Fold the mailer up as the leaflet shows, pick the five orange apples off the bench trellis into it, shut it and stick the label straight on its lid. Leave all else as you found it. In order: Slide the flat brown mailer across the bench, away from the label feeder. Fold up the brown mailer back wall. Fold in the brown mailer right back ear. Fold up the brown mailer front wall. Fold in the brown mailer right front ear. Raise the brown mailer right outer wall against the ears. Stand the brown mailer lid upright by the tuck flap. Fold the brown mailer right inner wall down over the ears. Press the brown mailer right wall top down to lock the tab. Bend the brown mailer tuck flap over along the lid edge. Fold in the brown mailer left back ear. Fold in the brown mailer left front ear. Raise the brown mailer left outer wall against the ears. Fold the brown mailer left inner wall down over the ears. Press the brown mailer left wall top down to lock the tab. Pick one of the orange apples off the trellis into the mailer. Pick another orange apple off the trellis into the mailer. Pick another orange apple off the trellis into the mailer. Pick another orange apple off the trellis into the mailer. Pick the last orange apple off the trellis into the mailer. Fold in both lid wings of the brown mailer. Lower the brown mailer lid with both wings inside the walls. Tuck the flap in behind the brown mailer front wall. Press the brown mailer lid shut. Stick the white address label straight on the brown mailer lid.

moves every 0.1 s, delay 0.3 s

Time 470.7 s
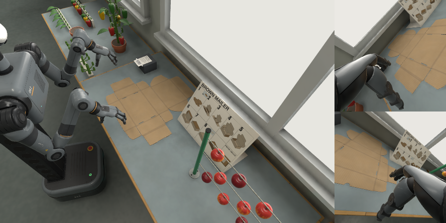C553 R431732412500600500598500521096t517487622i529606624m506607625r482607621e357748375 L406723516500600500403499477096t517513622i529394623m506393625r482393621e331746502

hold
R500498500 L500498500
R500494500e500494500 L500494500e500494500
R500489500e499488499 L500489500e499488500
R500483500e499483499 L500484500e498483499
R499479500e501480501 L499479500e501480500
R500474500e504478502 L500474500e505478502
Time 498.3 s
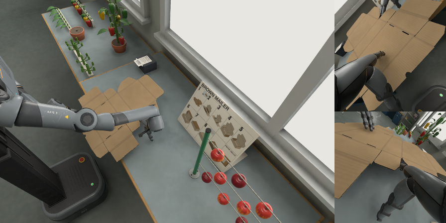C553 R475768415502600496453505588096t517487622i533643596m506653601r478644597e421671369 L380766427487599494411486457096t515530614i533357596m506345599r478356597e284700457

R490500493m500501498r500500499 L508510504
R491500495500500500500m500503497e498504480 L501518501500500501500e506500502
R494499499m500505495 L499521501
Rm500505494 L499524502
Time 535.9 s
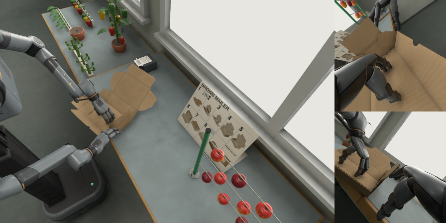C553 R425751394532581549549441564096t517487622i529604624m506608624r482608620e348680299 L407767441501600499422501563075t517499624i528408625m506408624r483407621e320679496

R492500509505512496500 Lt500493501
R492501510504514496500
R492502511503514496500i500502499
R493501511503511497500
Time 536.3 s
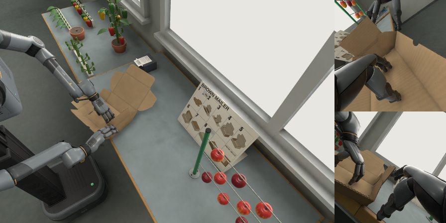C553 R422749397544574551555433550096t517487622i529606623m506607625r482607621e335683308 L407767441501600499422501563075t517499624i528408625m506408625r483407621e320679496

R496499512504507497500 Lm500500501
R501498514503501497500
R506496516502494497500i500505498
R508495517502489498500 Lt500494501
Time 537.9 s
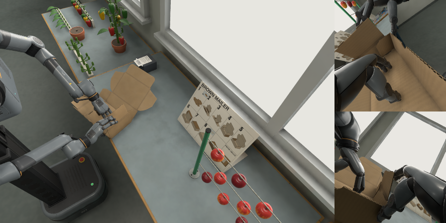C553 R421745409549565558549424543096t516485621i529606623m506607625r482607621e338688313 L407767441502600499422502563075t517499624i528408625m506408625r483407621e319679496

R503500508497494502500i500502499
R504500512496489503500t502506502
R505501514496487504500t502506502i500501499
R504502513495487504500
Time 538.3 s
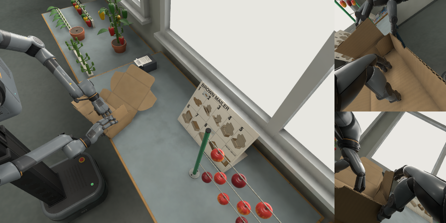C553 R422746410546567559548426547096t517487622i529608623m506607625r482607621e340688312 L407767441501600500422501563075t517499624i528408625m506407624r483407621e320679496

R503502511494488505500i500502499 Lm500498501
R501503510493489505500 Lt500496501
R501503509493489506500t503506502
R501504509493489506500t503507502
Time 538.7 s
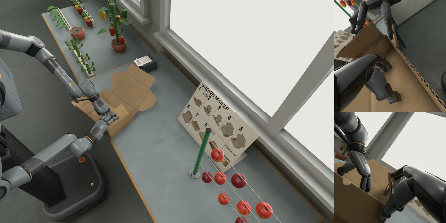C553 R422746414530574561542433561096t517487622i529606624m506607625r482607621e354687307 L407767441501600500422501563075t517499623i528408625m506408624r483407621e320679496

R502504509492490506500
R502504509491491507500 Lt500497500m500497501
R502505509490493508500t501508502
R502505508491495507500
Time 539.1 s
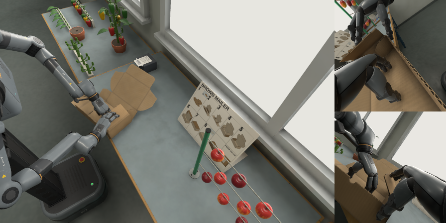C553 R422748416515582555536444574096t518487622i529605624m506607625r482607621e367685304 L407767441501600500422501563075t517499624i528408625m506408624r483407621e320679496

R502503506495497504500t500508502i500503498
Rt500506501
Rt499504500i500504498
Rt499503500
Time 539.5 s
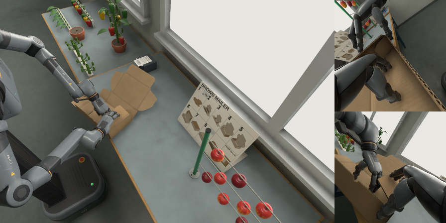C553 R421749418503589546534456583096t519489622i529606624m506607625r482607621e375684305 L407767441502600499422502563075t517499623i528408625m506408624r483407621e320679496

Ri501505497 Lm500496501
Rt499502500i501505497
R501501502t499503501i501506497
Lt500498501
Rt499504501i501505497
Ri501505497
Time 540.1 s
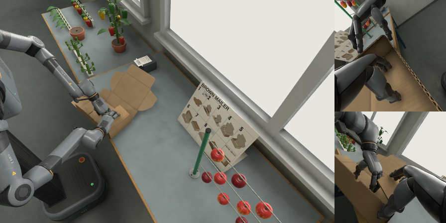C553 R421749418503589546534456583096t518489622i529606623m506607625r482607621e375684305 L407767441502600499422502563075t517499623i528408625m506408625r483407621e320679496

Rt499503500
hold
hold
Lm500495501
hold
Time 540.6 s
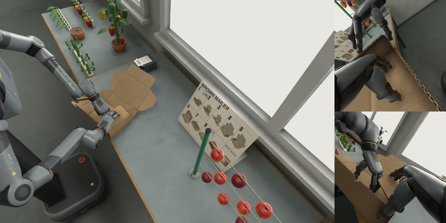C553 R421750418503589546534456583096t518490622i529608622m506607625r482607621e375684305 L407767441502600499422502563075t517499624i528408625m506408625r483407621e320679496

Lt500499500
Ri500503498
Rt498502500i500503498
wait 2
Lt500499500
Lt500500499m500494501
Lm500494500
Rt499502501
hold
Lt500500501
hold
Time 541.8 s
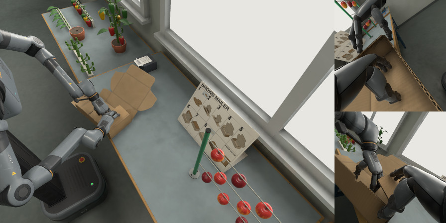C553 R421749418503589546534456583096t517489621i529608623m506607625r482607621e375684305 L407767441502600499422502563075t517499623i528408625m506407624r483407621e319679496

hold
hold
hold
hold
Rt500503500 Lm500496501
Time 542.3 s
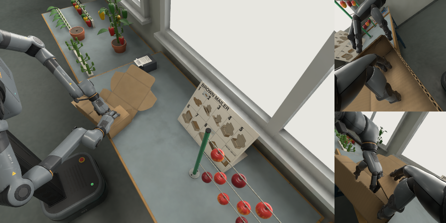C553 R421749418503589546534456583096t517489622i529608623m506607625r482607621e375684305 L407767441501600500423501563076t517499624i528408625m506406624r483407621e320679496

L497509503499499500500m500497501
L494499504499495500500
Rt499503501 L492487505499490500500
L492469506499486499500m500501500
Rt500502501i500502498 L491458506500483499500m500503500
L491456507500481500500m500504500
L494458509500481500500
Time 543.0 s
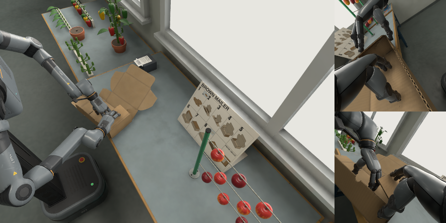C553 R422750419503589546534456583096t517491622i529609622m506607625r482607621e375684305 L405763442501600499416502555077t517499624i528408625m506403625r483407621e310681496

L505463518500482500500
Rt501500500i500502499 L518468529500482500500
L529474538501483501500
Ri500501499 L536478544501484501500e522494507
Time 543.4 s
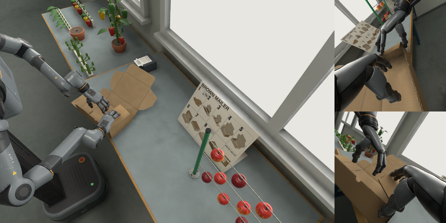C553 R422749419503589546534456583096t517492622i529609622m506607625r482607621e375684305 L401744446502600499404502529076t517499624i528408625m506407625r483407621e299682496

Ri500501499 L539479546500483500500e526493507
Rt500497500i500501499 L540479546500483500500
Rt499496500 L539479546501483500500
Rt499496499 L538478546501484500500
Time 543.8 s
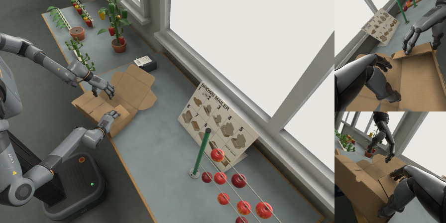C553 R422749419503589546534456583096t518492622i529608622m506607625r482607621e375684305 L414733464501600500400501504075t517499624i528408625m506407625r483407621e307679498

L539478547500484500500
L539479546500483500500
L539479546501483500500e537484497
Rt500501501 L537481544501484500500e537482496
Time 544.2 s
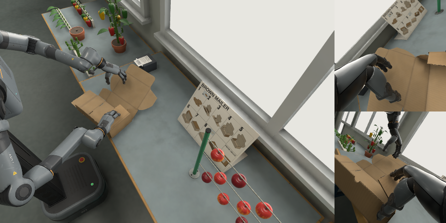C553 R422749419503589546534456583096t517487622i529608623m506607625r482607621e375684305 L431724484501600499402501478075t517499624i528408625m506407625r483407621e321676499

L532493538501487500500
Rt500501501 L526507531501491499500
L519524523501496499500
Rt500501500 L512535515
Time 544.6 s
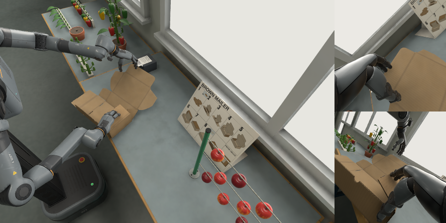C553 R422750419503589546534456583096t517486621i529608623m506607625r482607621e375684305 L448716504500600499411499455075t517499624i528408625m506407625r483407621e337669497

L503535504
L494529494
L486524485
Rt500500501 L483516479
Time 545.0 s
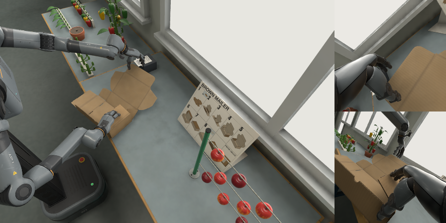C553 R422750419503589546534456583096t517487622i529608623m506607625r482607621e375684305 L455726513500600499413499450075t517499624i528408625m506407625r483407621e344669491

L484500481501500499500
L486488483501500498500m500500499e480505509
Ri500503498 L487484483502501497500i500503500
Rt500504501 L485485482503501496500i500504501
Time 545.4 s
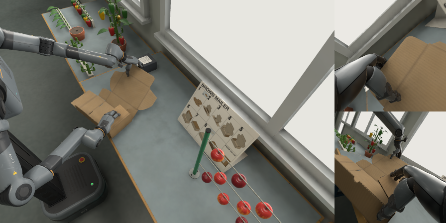C553 R422750419503589546534456583096t517485621i529607623m506607625r482607621e375684304 L449734506501600500414501450077t517499624i528405625m506407625r483407621e337675491

Ri500503498 L484487481504501494500i499505501
Rt500504501i500504498 L483489480505501493500i499506501
Rt500505502 L483490479505501493500i499508501
L482492478504501494500
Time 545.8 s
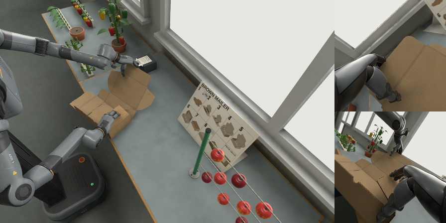C553 R422750418503589546534456583096t517485621i529607623m506607625r482607621e375684304 L444725500508600504414509449077t517499624i528403624m506407624r483407621e327678494

L482493478504501494500i499508502
Rt500505501i500504498 L482494479505501493500i499508502
L482494480505501493500i499509502e479507498
L481494481505501494500i499510502
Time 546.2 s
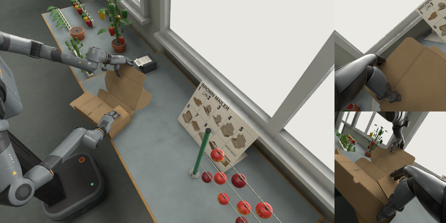C553 R422750418503589546534456583096t517486622i529607623m506607625r482607621e375684304 L438718492521597511417524450077t517499624i528405624m506407624r483407621e318682493

Ri500504498 L482493481505501494500i499510501
Rt501504501 L483490481504501494500
Rt501504501 L483492482501501499500i500503500
L484492482499500504500i500499500
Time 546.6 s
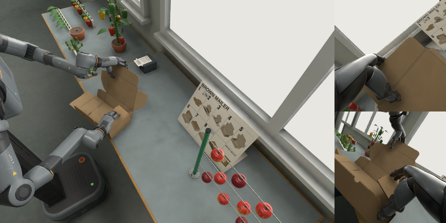C553 R422750418503589546534456583096t517488622i529608623m506607625r482607621e375684304 L431712484533593518420538453074t517499624i527410625m506407624r483407621e309685492

Rt501503501 L484492481497500507500i500498500e501500500
L484491480496500508500i500497500e503499500
Rt500502500i500502498 L484491481496500508500i500495500e504501499
L485491481496500508500i500495499
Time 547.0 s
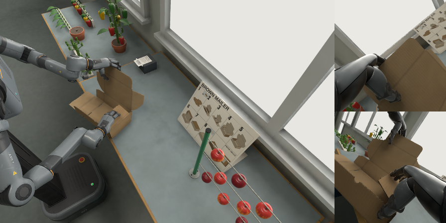C553 R422750419503589546534456583096t517490622i529609622m506607625r482607621e375684305 L424708476533593519420538453072t517499624i527414625m506407624r483407621e306687490

Ri500502499 L485492481495500509500
Ri500501499 L485492481495500509500
Rt500502501i500501499 L484492482496500508500
Ri500501499 L484491482496500508500
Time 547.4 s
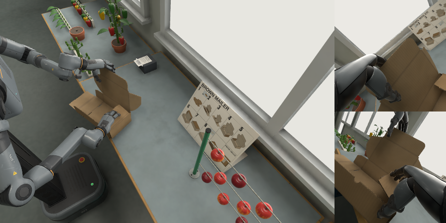C553 R422750419503589546534456583096t518491622i529609622m506607625r482607621e375684305 L417704467522597512416525451075t517499624i528408625m506407624r483407621e308688489

Ri500501499 L484491481496500508500
Rt500502500 L486492482496501508500
L489493486496501507500e510501495
Rt500501500 L493494491497500506500e509500497
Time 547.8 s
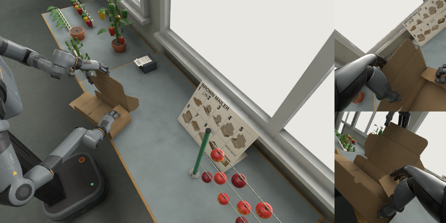C553 R422750419503589546534456583096t518490622i529608622m506607625r482607621e375684305 L409701459510599505414511450076t517499624i528407624m506407624r483407621e311689486

Rt500501500 L499496498e506499499
L503499503i500501501
Ri500503498 L503500504
hold
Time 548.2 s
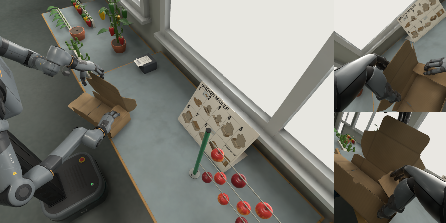C553 R422750419503589546534456583096t518491622i529607623m506607625r482607621e375684305 L405698453500600500413501450076t517499624i528407624m506407624r483407621e315690484

Ri500503498 Li500501500
hold
Ri500504498
hold
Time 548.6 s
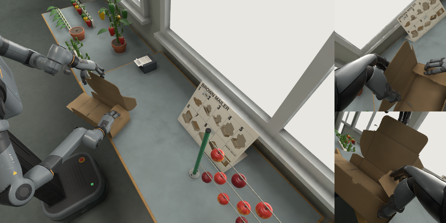C553 R422750419503589546534456583096t518491622i529608623m506607625r482607621e375684305 L406698454500600500413500450075t517499624i528408625m506407624r483407621e315689485

hold
Rt499501500
Li500500499
R499500499496498500500t499508502i499495501m500494500r501494500
R498499496489496499500t500507502i499488502m500489500r501489500
R498498494485494499500i499487502m500488500r501489500
R497498492484493499500i499488501m500488500r501489500 Li500500501
R498498492483493498500i499488500m500488500r501489500
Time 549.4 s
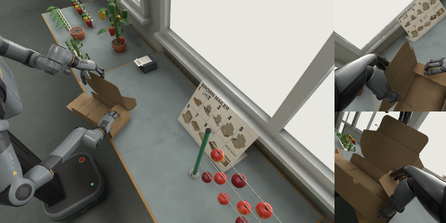C553 R421750418502591542532460586094t517494623i529605624m506604625r482604621e375684305 L406698454500600500413500450076t517499624i528407624m506407624r483407621e315689485

R497498492483493498500t500507501i500496501m500499500r500495500
R499499495484492499500t500525500i499489501m500495500r500498500e518498505
R503498500487489500500t502541496i499481500m500491499r500499500e529495509
R506497504489486500500t502541493i498477499m500488499
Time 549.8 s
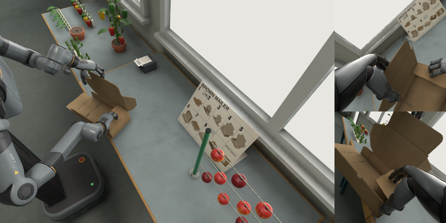C553 R420749414502598519522481596076t517498624i528592625m506590625r484589621e380683305 L406698454500600500413500450076t517499624i528407625m506407624r483407621e315689485

R508497505489486500500t503531490i498476496m500486498r500497500 Li500501500
R509497505489486500500t498474501i501509499m500503500
R508497504489486501500t498465505i502518500m500506501
R507497505491485500500i502524500
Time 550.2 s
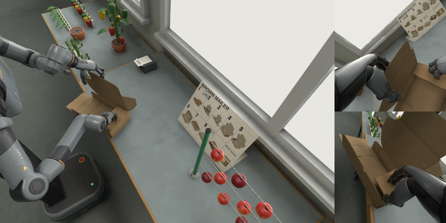C553 R422748414501600500505499600022t519538620i526574625m506581624r484588621e394680310 L406698454500600500413500450076t517499624i528407625m506407624r483407621e315689485

R508499506495483500500i502517499
R509500507499482501500m500501500
R509501507501482501500
R509501507502482501500i500502500
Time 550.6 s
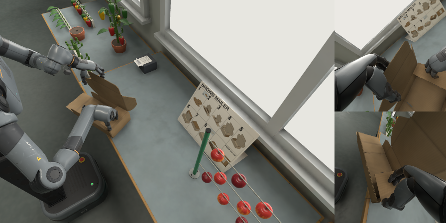C553 R425746415503599487482514597059t517510624i527587624m506585624r484586621e406676317 L406698454500600500413500450076t517499624i528407625m506407624r483407621e315689485

R508501507502482501500i500499501
R508502506503482501500i500497501
R508503505505483503500i500495501
R508503505507485506500i499494501
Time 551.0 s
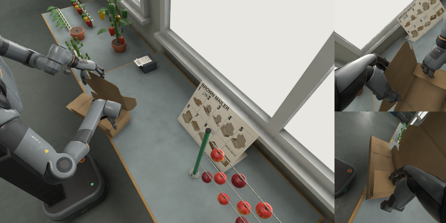C553 R429747418505599489456512589065t517507624i528594623m506585624r484586621e413674324 L406698454500600500413500450076t517499624i528407625m506407624r483407621e315689485

R508504504508486508500i499494501
R508505503509486509500i499494501
R507505504510486509500m500501501
R506505503510488510500i500496500
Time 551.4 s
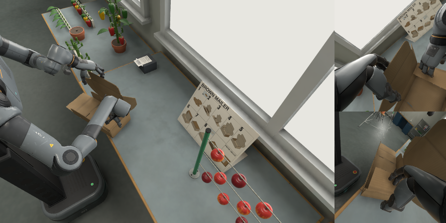C553 R432748421500600499435501576063t517507624i527590625m506585624r484586621e416674330 L406698454500600500413500450076t517499624i528407625m506407624r483407621e315689485

R505506502510492511500
R503507501510495513500i500499499m500501500
R502508501510496514500i500501499
R501507501508497511500
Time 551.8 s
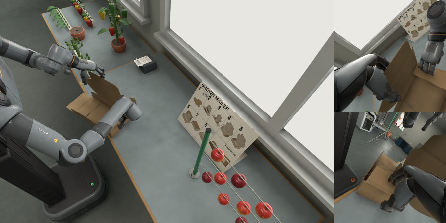C553 R435750422483598513423479560061t517507624i527584625m506586625r484586621e417676339 L406698454500600500413500450075t517499624i528407625m506407624r483407621e315689485

R500504500504498505500i500502500
hold
hold
R498501501499500500500t500502500i500496500m500498500r500497500
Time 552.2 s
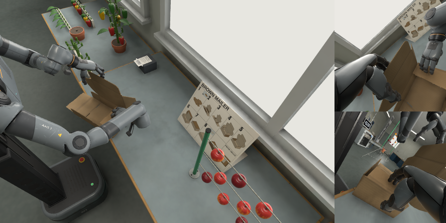C553 R435752423465591525426457552061t517507624i527585624m506586624r484586621e417678349 L406698454500600500413500450075t517499624i528407625m506407624r483407621e315689485

R497501503500500501500t500508500i499495500m500495500r500495500
R497500503t500509500i500495500
R498500502500501501500t500504500i500495500m500495500r500495500
R498500502501501501500t500503500i500495500m500495500r500495500
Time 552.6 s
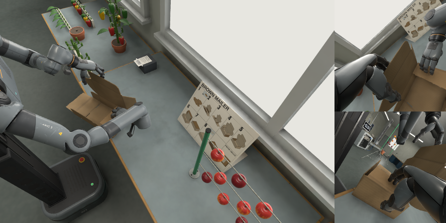C553 R435752423465590525426457551060t517508624i527584625m506585624r484585621e416678349 L406698454500600500413500450076t517499624i528407625m506407624r483407621e315689485

R498500502501500501500t500502500
Rt500500499i500499500m500500501
R499501501500500501500t500508499i500496500m500498500
Rt501516497i499491499m500495499
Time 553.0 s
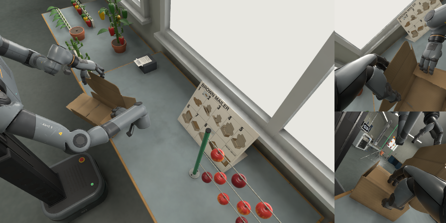C553 R433752424463589526427455551047t517515624i526578625m506580624r485578621e416679350 L406698454500600500413500450076t517499624i528407625m506407624r483407621e315689485

Rt501521496i499488498m500494499
Rt500496500i500501500m500499500
Rt499490502
Rt499485502i501507501m500502501
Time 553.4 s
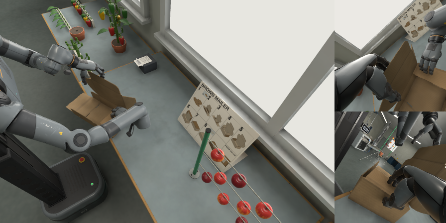C553 R433752425462589526427454551036t517523623i526574624m506576624r485577621e416679350 L406698454500600500413500450076t517499624i528407625m506407624r483407621e315689485

R500502501499500498500t500494501
R501507503496500494500t500499500i500501500
R502512506493500490500t500502500i500499500
R503514507492500488500
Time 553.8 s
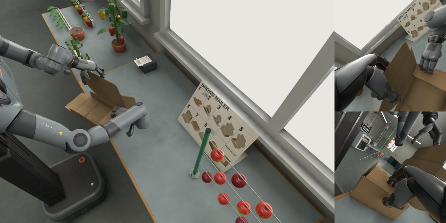C553 R433752425462589526427454551044t516516624i526577625m506576624r485577621e416679350 L406698454500600500413500450076t517499624i528407625m506407624r483407621e315689485

R502516506491500487500t500501500
R501518504491500488500
R501519501492500488500i500499500
R501520500492499488500m500498500
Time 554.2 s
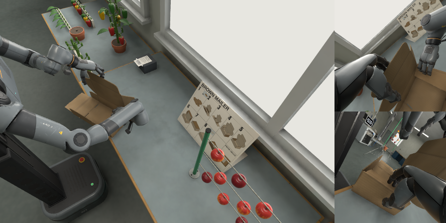C553 R434756427475595517421470554044t517517624i526577625m506578625r485577621e416679350 L406698454500600500413500450076t517499624i528407625m506407624r483407621e315689485

R500518500493499490500i500498500
R500510500496500494500
R500503500m500498500
R500500500500500499500
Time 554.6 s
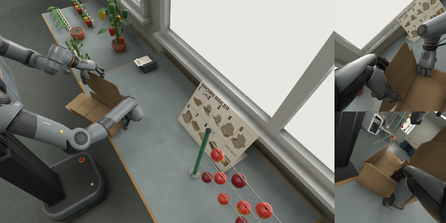C553 R435765427492600505417490555044t517517624i526577625m506577625r485577621e416679351 L406698454500600500413500450076t517499624i528407625m506407624r483407621e315689485

hold
hold
R501501499t500504500r500496500
Rt500505500r500495500
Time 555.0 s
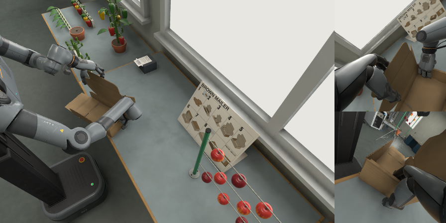C553 R435766427496600503417495556043t517517624i526576625m506576625r485577621e415679351 L406698454500600500413500450076t517499624i528407625m506407624r483407621e315689485

R501501499500500501500t500505500m500499500r500495500
R501500499t500505500m500500499r500500499
R501500499501500501500t500504500m500501500r500501500
R501500500t500504500
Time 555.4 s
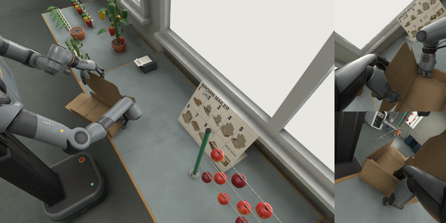C553 R435766427496600503417495556039t517520624i526576625m506576625r485574621e415680351 L406698454500600500413500450076t517499624i528407625m506407624r483407621e315689485

R501500500t500504500
R501500499500499501500t500504500
R501500499t500504500
Rt500504500
